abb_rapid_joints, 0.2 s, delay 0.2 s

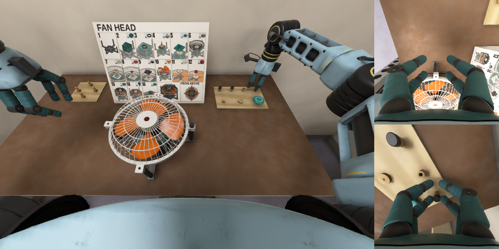R joints 96 35 -101 49 -82 87 -136, 614 -324 35, 0 0 -100, 87 -50 0, 8, tips 19 -13 131, 19 12 131, -19 15 131, -19 -14 131. L joints 136 83 -104 120 -69 114 39, 344 350 196, 0 0 -100, 100 -3 0, 36, tips 19 26 131, 19 -26 131, -19 -26 131, -19 26 131. Torso joints 578. Base. Head 0 57. Camera 123 1 444, 54 0 -84, 0 -100 0
T_ROB_R: MoveAbsJ [95.8,34.8,-100.7,49.3,-81.8,87.5,-136.1], vmax, fine, tool0;
T_ROB_R: g_MoveTo 8.3;
T_ROB_R: Set_thumb [18.8,-12.8,130.6];
T_ROB_R: Set_index [18.6,11.6,130.6];
T_ROB_R: Set_middle [-18.6,15.1,131.3];
T_ROB_R: Set_ring [-18.6,-13.8,131.2];
T_ROB_L: MoveAbsJ [135.6,83.4,-103.9,119.7,-69.0,114.3,38.7], vmax, fine, tool0;
T_ROB_L: g_MoveTo 36.3;
T_ROB_L: Set_thumb [18.6,26.3,131.4];
T_ROB_L: Set_index [18.6,-26.2,131.0];
T_ROB_L: Set_middle [-18.6,-26.2,131.2];
T_ROB_L: Set_ring [-18.6,26.0,131.1];
Set_torso [577.9];
Set_base [0.0,0.0,0.0];
Set_head [0.1,57.3];

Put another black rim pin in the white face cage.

T_ROB_R: MoveAbsJ [95.9,34.8,-100.6,49.0,-81.7,87.7,-136.3], vmax, fine, tool0;
T_ROB_R: g_MoveTo 0.0;
T_ROB_R: Set_thumb [18.8,-5.7,127.6];
T_ROB_R: Set_index [18.6,-0.6,125.4];
T_ROB_R: Set_middle [-18.6,1.0,125.2];
T_ROB_R: Set_ring [-18.6,1.0,125.1];
T_ROB_L: Set_index [18.6,-26.3,131.0];
T_ROB_L: Set_middle [-18.6,-26.1,131.2];
T_ROB_L: Set_ring [-18.6,25.8,131.5];
